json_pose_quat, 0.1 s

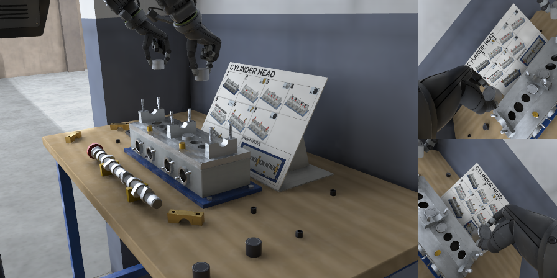R 440 -217 294, 0 0 -100, 96 27 0, 18, tips 14 18 105, 13 58 105, 6 38 52, -8 36 47, -18 35 43. L 437 28 295, 0 0 -100, -97 25 0, 17, tips 13 -18 104, 13 -58 105, 5 -37 53, -9 -36 47, -18 -35 42. Base. Camera -74 -1106 442, 49 82 -30, 85 -52 -3
{"right": {"position": [0.440, -0.217, 0.294], "rotation": [0.001, -0.605, -0.796, -0.002], "gripper": 0.018, "thumb": [0.014, 0.018, 0.105], "index": [0.013, 0.058, 0.105], "middle": [0.006, 0.038, 0.052], "ring": [-0.008, 0.036, 0.047], "little": [-0.018, 0.035, 0.043]}, "left": {"position": [0.437, 0.028, 0.295], "rotation": [0.001, 0.614, -0.789, -0.001], "gripper": 0.017, "thumb": [0.013, -0.018, 0.104], "index": [0.013, -0.058, 0.105], "middle": [0.005, -0.037, 0.053], "ring": [-0.009, -0.036, 0.047], "little": [-0.018, -0.035, 0.042]}, "base": [0.000, 0.000, 0.000]}

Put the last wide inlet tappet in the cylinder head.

{"right": {"position": [0.440, -0.217, 0.288], "rotation": [0.000, -0.605, -0.797, -0.002], "gripper": 0.003, "thumb": [0.017, 0.052, 0.091], "index": [0.018, 0.026, 0.091], "ring": [-0.008, 0.035, 0.047]}, "left": {"position": [0.437, 0.028, 0.287], "gripper": 0.002, "thumb": [0.016, -0.051, 0.091], "index": [0.019, -0.026, 0.090]}}
